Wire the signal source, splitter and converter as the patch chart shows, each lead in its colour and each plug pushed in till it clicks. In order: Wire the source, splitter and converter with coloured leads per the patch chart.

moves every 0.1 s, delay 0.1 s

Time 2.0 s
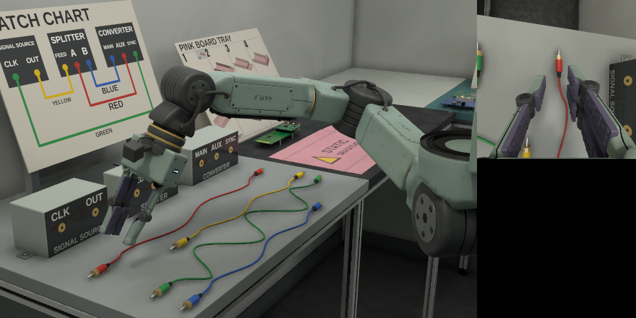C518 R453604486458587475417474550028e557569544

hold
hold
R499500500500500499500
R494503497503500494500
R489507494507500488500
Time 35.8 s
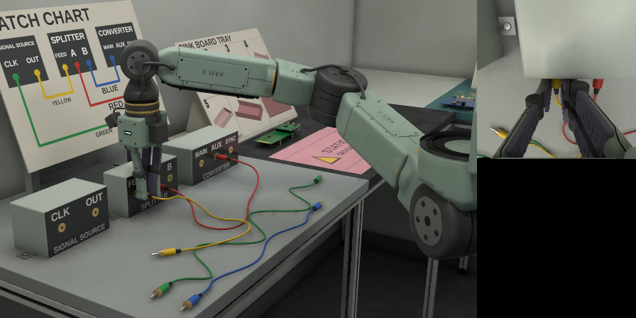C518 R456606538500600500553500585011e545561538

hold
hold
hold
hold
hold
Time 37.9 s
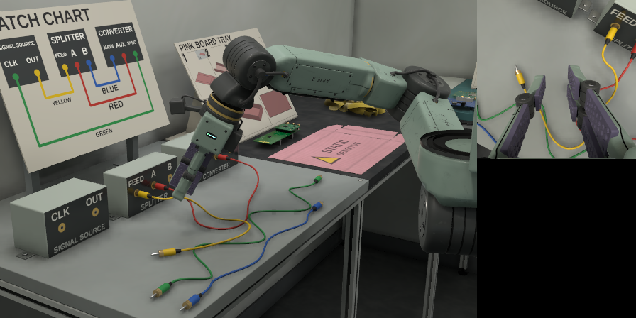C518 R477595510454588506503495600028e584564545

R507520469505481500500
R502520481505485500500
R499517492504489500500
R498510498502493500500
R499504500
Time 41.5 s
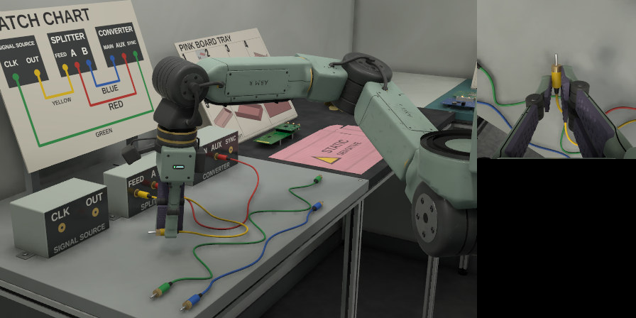C518 R471606497487599505480493598011e556555540

R495488502505510517500
R493491503504510517500e513505504
R491493504504511517500e506517507
R488496506502513514500e500514505
R483498509499516510500e492504500
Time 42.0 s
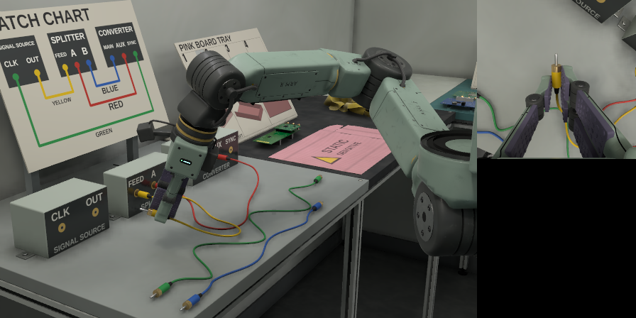C518 R468600499461590518502482598011e564555542

R477503511496518507500
R474510513495519506500
R472517515494519506500
R471521516493518505500
R473522516493516505500
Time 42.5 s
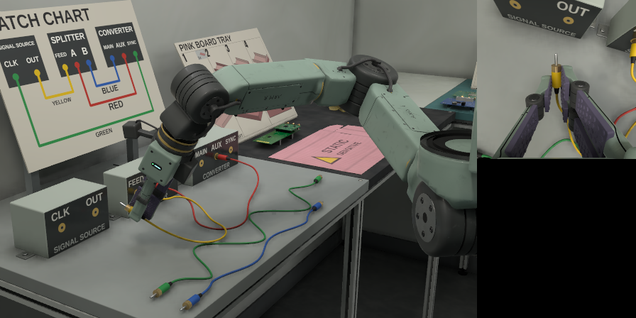C518 R457603504456586526535490593011e557558541

R478520513495513504500
R486513508497508503500
R494506504
hold
hold
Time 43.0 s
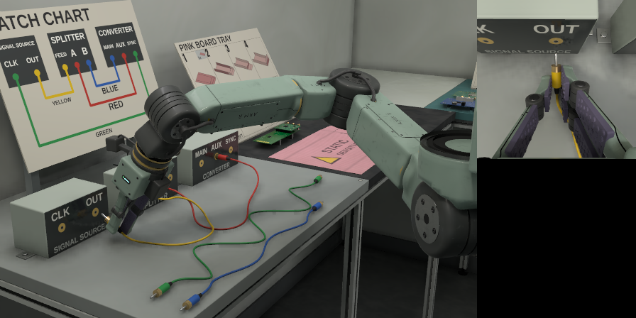C518 R447611510456586527553500585011e551563541

hold
R499498500496501494500
R498495501492501488500
R497493501490501484500
R497494501490501483500
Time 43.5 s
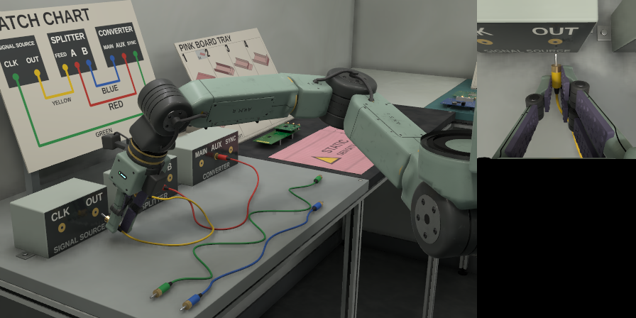C518 R447610510463590523553500585011e548562540

R496494501490501483500
R496493502489501483500
R496494503490501484500
R495495503491500486500
R496497502494500491500
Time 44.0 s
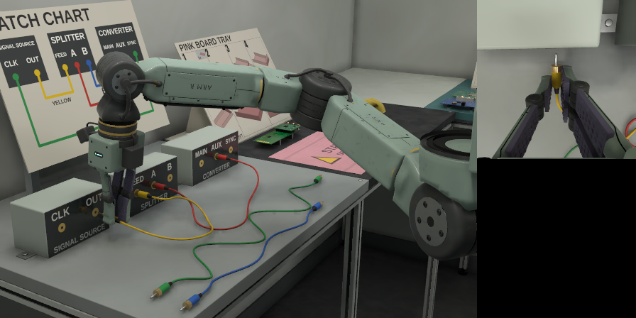C518 R445606511492600505555500584011e535562534

R496499502
R496499502
R495500503
R494500504
R492500505
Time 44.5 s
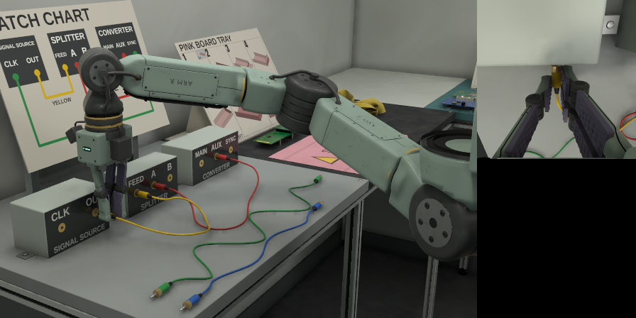C518 R443605512500600500555500584011e530562531

R490500506
R491500506
R492501505
hold
hold
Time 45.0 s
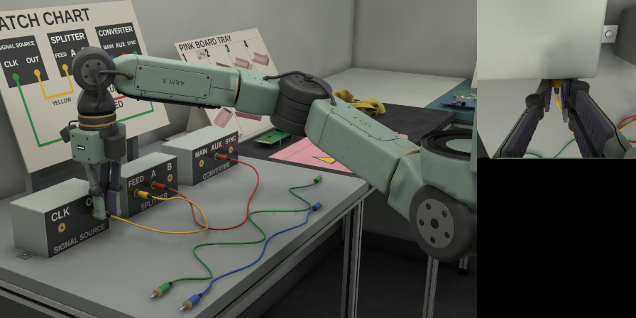C518 R441605514501600499555500584011e527563529

R499501501
R501501499
R502500499
hold
hold
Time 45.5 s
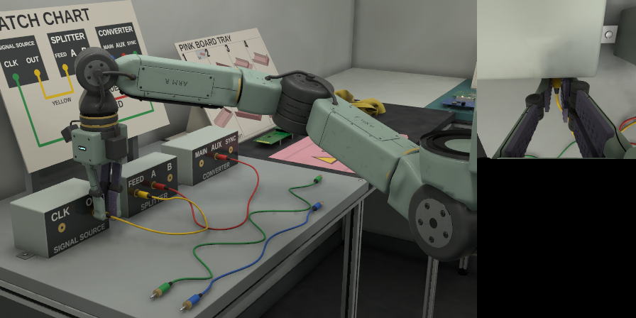C518 R441606514499600500555500584011e529562530

R501500500500500499517
hold
hold
R502500499
hold
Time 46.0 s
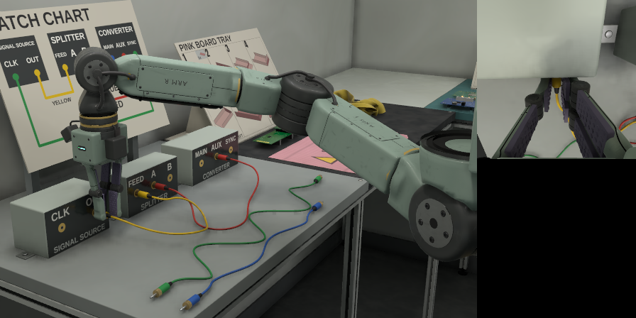C518 R441605513500600500555500584015e528562530

hold
hold
hold
R502496499500500501500
R505489497501499504500
R509485495503496507500
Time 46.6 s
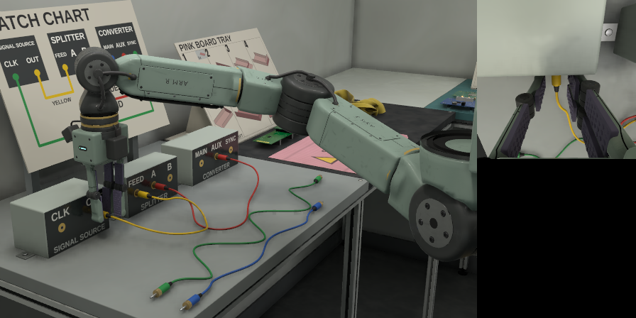C518 R442605513500600500555500584028e529562530

R510485493504490509500
R511489492505486510500
R511491492505485511500
R512492491505485511500
R512493490504485512500
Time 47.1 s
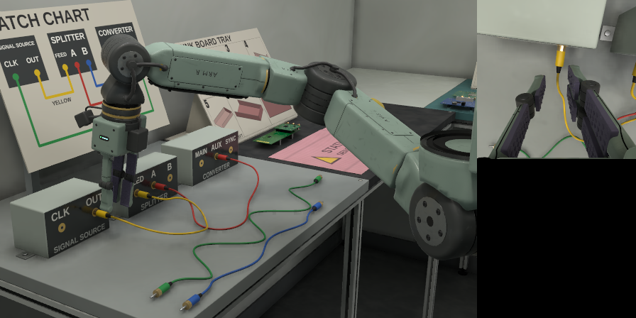C518 R447599510483598506539501592028e540559535

R513495489504485511500
R514495488503485511500
R515495486503484510500
R517496484502483508500e523516511
R518497483501483506500e518515508
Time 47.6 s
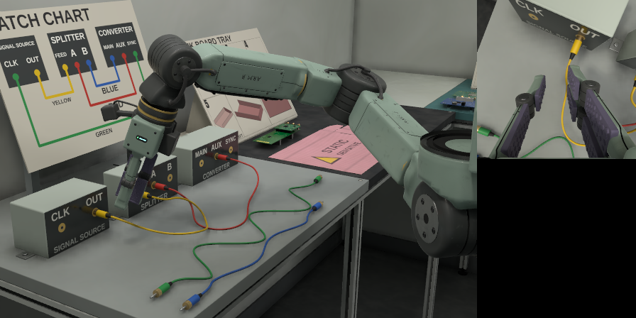C518 R454596504462592506513499599028e554562542

R519498481500482503500e514513506
R520498478501481501500
R520499476501480500500
R519500476501481500500
R520501475500481500500
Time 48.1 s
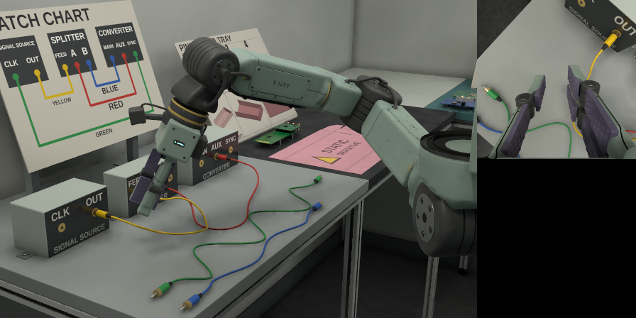C518 R463594493456590494480497598028e562568545

R519503475501481500500
R519504474502481501500
R517506475502481502500
R516506477503481502500
R514508479504481503500
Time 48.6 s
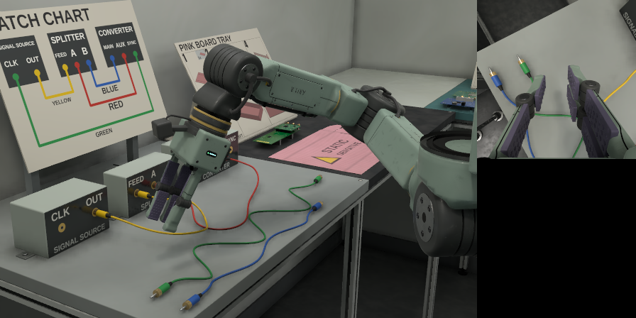C518 R473596480459589483449493586028e563573546

R512509481504482503500
R509512484504482503500
R505513488505482504500
R502513493505484504500
R501511497505488503500
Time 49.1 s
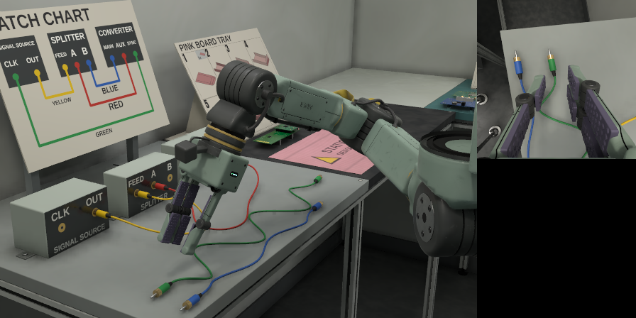C518 R479601471460589476425483564028e562579547

R500508499503492501500
hold
R500501500500499500500
hold
hold
R494504497504500494500
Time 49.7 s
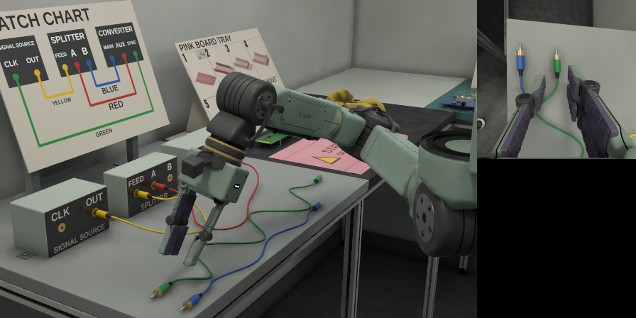C518 R479605471461589475418478553028e562582547

R489508494508500488500
R488510492509500485500
R491509494509501485500
R493509496509501486500
R494510496510500486500
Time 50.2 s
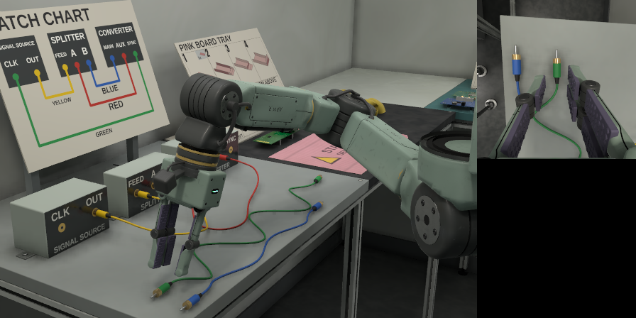C518 R475608468478596486415488551028e547572542

R495510497509500486500
R496510498508500488500
R498511499505500492500
R500511500
R500507500
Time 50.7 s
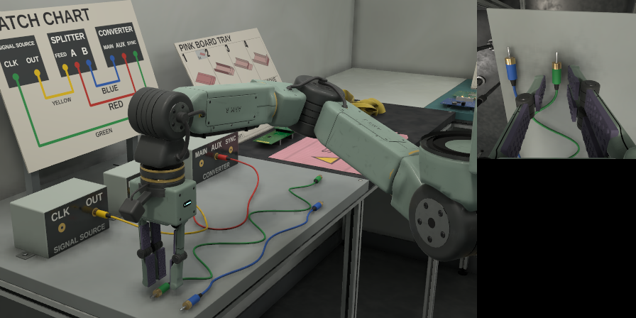C518 R473613467500600500414500550028e533565533

hold
hold
hold
R500500500500500500472
hold
hold
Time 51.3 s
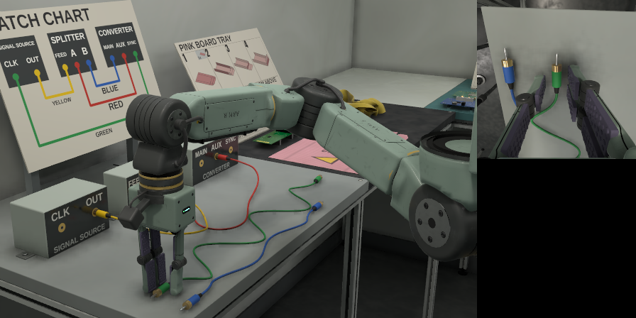C518 R472615467500600500414500550026e533566533

hold
hold
hold
R500499500
R500492500500502501500
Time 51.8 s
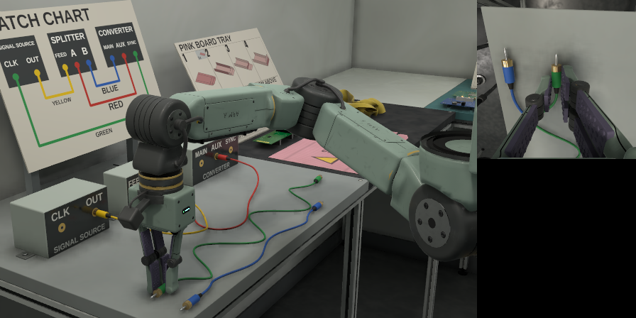C518 R472615467500600500414500550011e533566533

R499485501500505502500
R498481502500510504500
R497481503500514507500
R496482504500515510500
R495484505501515512500e514492505
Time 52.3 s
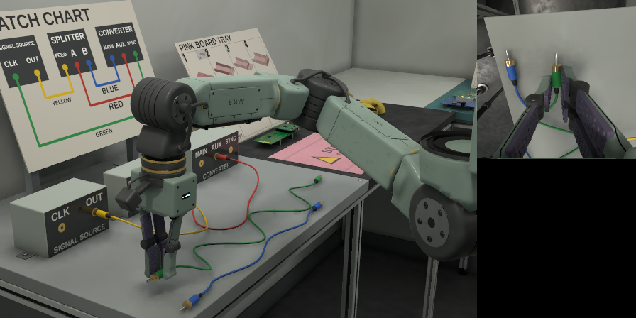C518 R472608467494600500421495561011e535561533

R494488505501514513500
R494490505501514513500
R493491506500513513500
R492491507500513514500
R491493508500514514500
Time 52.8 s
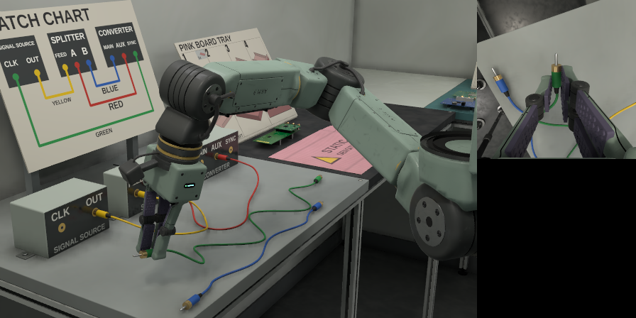C518 R469602470473596506441479578011e542557536

R491494508500514513500
R489496509500515511500
R486497510499516510500
R484498512498517507500
R483499513496517505500
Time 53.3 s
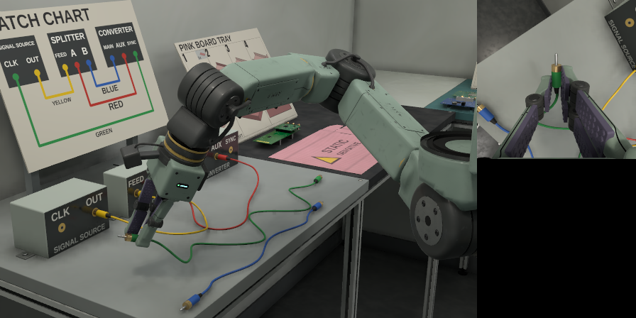C518 R463599474456588515470470590011e546554536

R482501514495518504500
R481504514495518504500
R480505513495518505500
R480507514495518505500
R480509514494518505500
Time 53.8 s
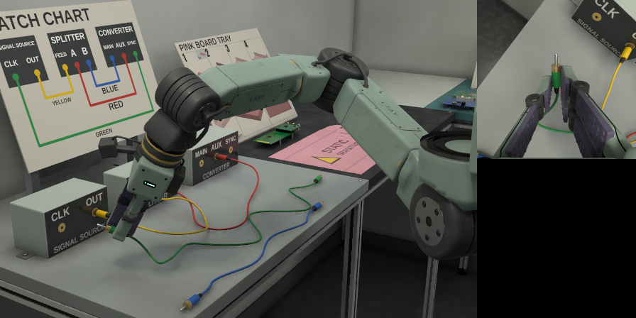C518 R454600481455586522502476597011e543553534

R480510514494517505500
R481511514494517505500
R480512514493517505500
R481514513493517505500
R482514512493516505500
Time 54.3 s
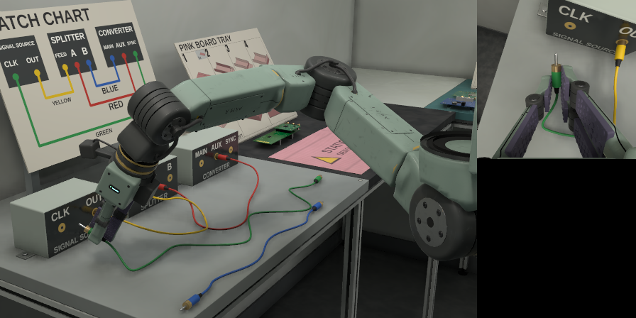C518 R443605489455585527534489593011e538557533

R485512509494513504500
R490509506495509503500
R495505503497505502500
hold
hold
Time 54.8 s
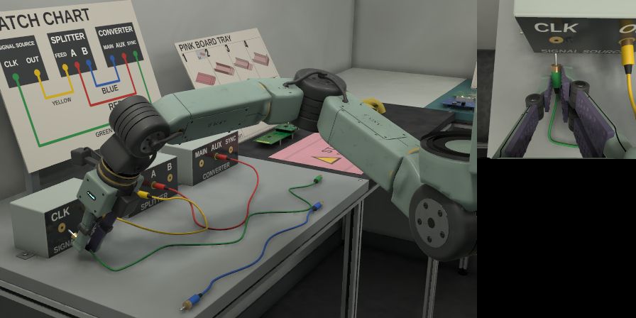C518 R437611493456585527552500585011e534562533

hold
R499498501497501495500
R499496501494501490500
R498494501492501487500
R498494501492501487500
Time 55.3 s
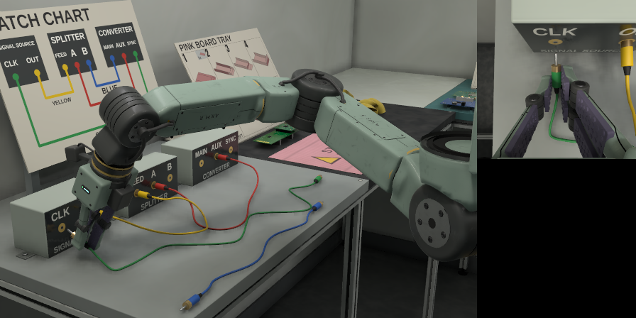C518 R437610493464590523553500585011e533562532

R497494501492501487500
R497495501491501486500
R496495501491500486500
R496495502491500486500
R496495502492501487500
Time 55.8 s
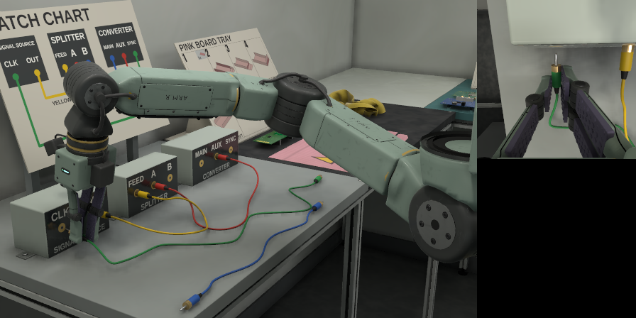C518 R435607494487599508554500584011e525562527

R497496502493501489500
R497497502496500493500
R497499502
R496500502
R495500503
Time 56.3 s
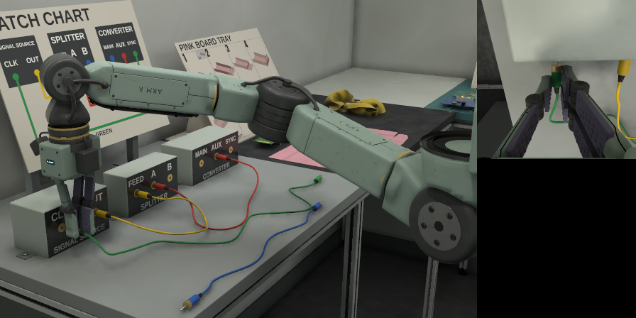C518 R433605495501600500555500584011e517563521

R493500505
R492500505
R491501506
R491501506
R492501505
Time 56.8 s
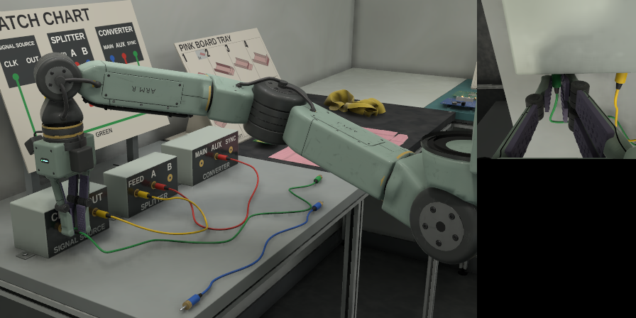C518 R431605496502600499554499584011e515563519

hold
hold
R499501501
R501501499
R502500499
hold
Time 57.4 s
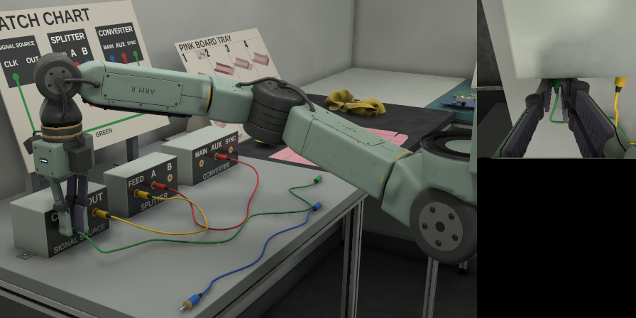C518 R430605497500600500555500584011e516563519

hold
R502500499500500500517
hold
hold
R500500500
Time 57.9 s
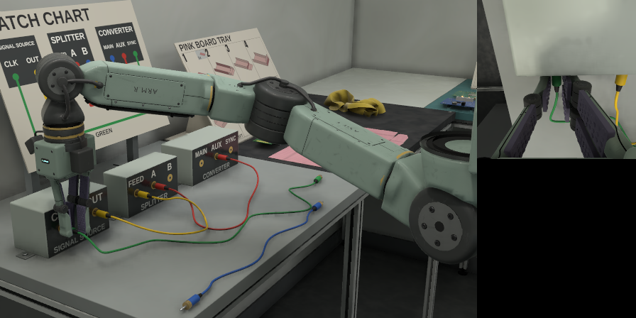C518 R431605496500600500554500584018e516563520

hold
hold
R501499500
R504493498500501502500
R508486497501502505500
R512484497502507509500
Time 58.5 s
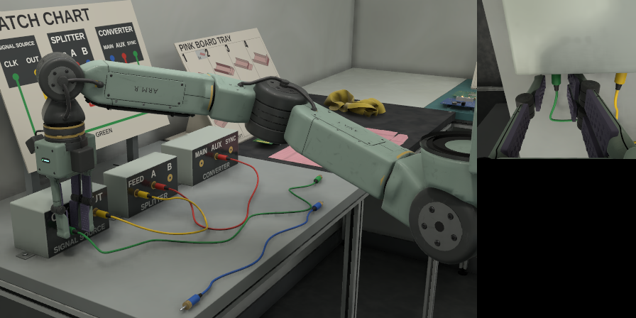C518 R431605496499600500555500584028e517563520

R515486499503512511500
R518490501504514512500
R521491503504514512500e533493521
R525492507504514511500e533493519
R529493511505515510500e535491517
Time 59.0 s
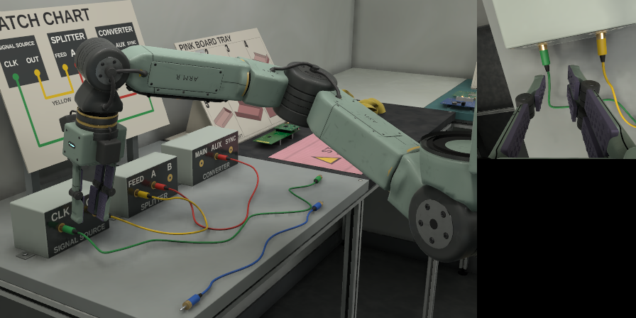C518 R439598496481598508569507572028e531558529

R534494515507516508500e536488514
R539495520508517506500
R543496525508516502500
R545497529507516499500
R547498532505515497500
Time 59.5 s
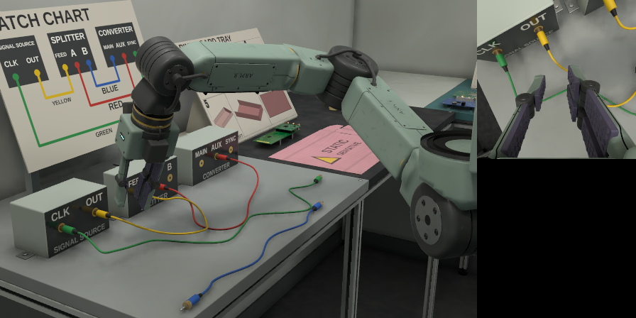C518 R458595504472592527585510551028e550552537

R547498534504515496500
R546499535504514496500
R545500535504513496500
R544501535503512496500
R545501536502512497500
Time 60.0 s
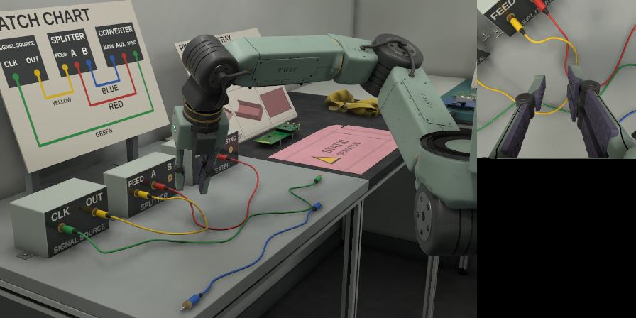C518 R481594521484590540596504529028e570548539

R544502536502512498500e541505502
R544502537503511498500
R542502537503511499500
R541503537502510500500
R543503539502511500500
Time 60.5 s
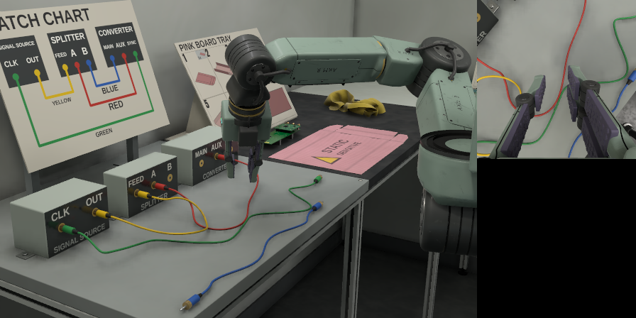C518 R503595540495589546600500510028e592550540

R543504539502511500500
R541505538502511501500
R540506537501511502500
R540507538501511503500
R538508538502512504500
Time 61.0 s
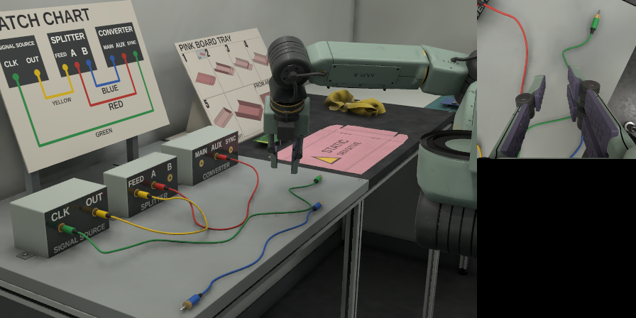C518 R525598560503588548599502490028e613555535

R537511538502514506500
R532513535502515507500
R520513524501513506500
R509511513501510504500
R502506504501505502500
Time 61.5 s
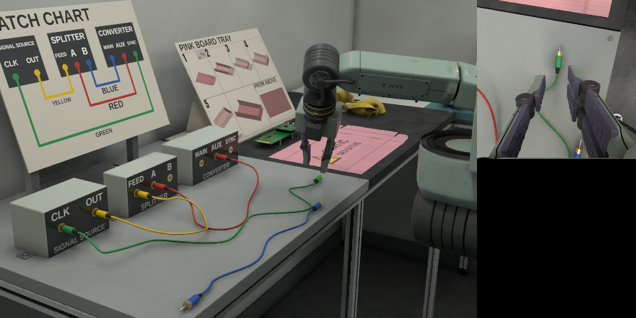C518 R542603577505587549594513468028e627562531

R500502501501502501500
hold
hold
R500503506493500501500
R501507512485500502500
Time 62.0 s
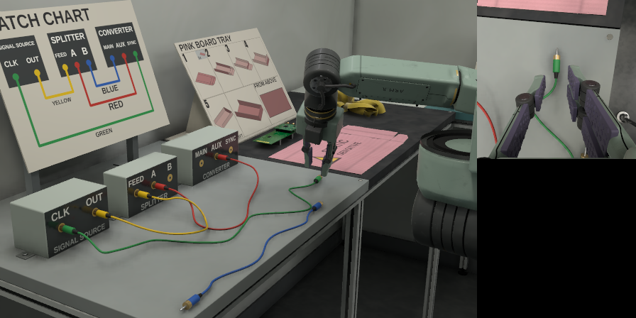C518 R542605578506587549592515463028e627563531

R502509515482500502500
R501509512482500502500
R501509510482500502500
R501510508481500502500e486505509
R501510506482500502500e488499506
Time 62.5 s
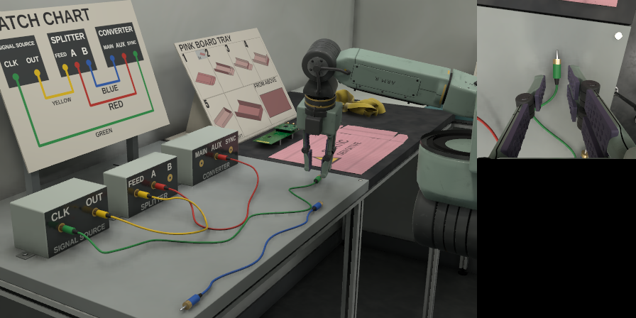C518 R543609584503598522591506460028e622568535

R500509504485501502500e487501507
R501511503490501501500e492504505
R500512501e499508502
R500508500e503504499
hold
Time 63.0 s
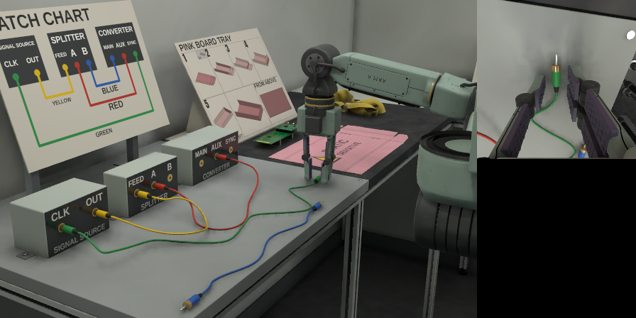C518 R543615586500600499591499459028e617569538

hold
hold
R500500501500500500472
hold
R500500500
